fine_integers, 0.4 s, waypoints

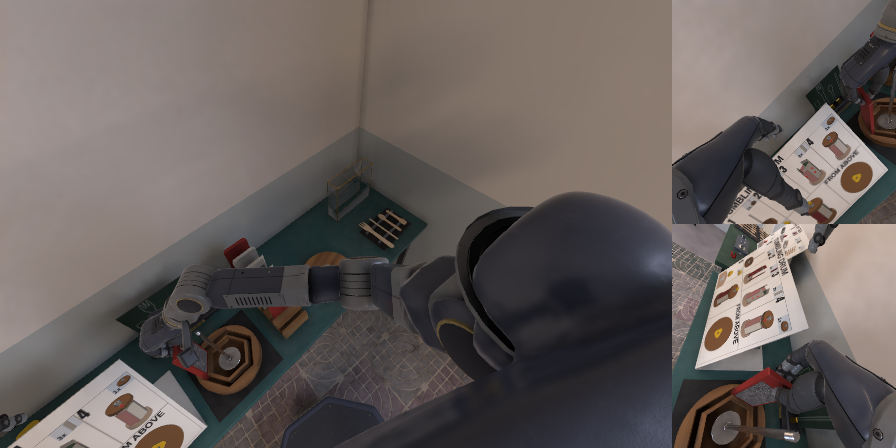R 436 157 209, 2 1 -100, 30 96 2, 5, tips 15 36 124, 24 56 125, 7 56 126, -10 42 56, -22 42 51. L 342 360 344, 0 0 -100, -100 -1 0, 96, tips 15 12 123, 21 -106 124, 4 -106 125, -13 -107 122, -28 -104 102. Base. Camera 95 -41 885, 50 -34 -79, -56 -83 0
43620,15698,20933,4664,30847,222,549,1506,3559,12428,2395,5627,12506,655,5590,12558,-1047,4222,5592,-2208,4189,5086,34152,35976,34424,22278,-22115,33,9600,1504,1198,12309,2110,-10565,12424,401,-10619,12530,-1255,-10691,12154,-2815,-10436,10223,0,0,0

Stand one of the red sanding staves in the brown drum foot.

43615,15707,20902,4656,30827,202,1306,1497,3096,12468,2402,6074,12532,674,6037,12588,-1069,4244,5579,-2138,4109,5149,34155,35988,34424,22279,-22116,30,9600,1502,1198,12309,2112,-10565,12424,400,-10619,12530,-1256,-10691,12154,-2816,-10436,10223,-14,3,-2
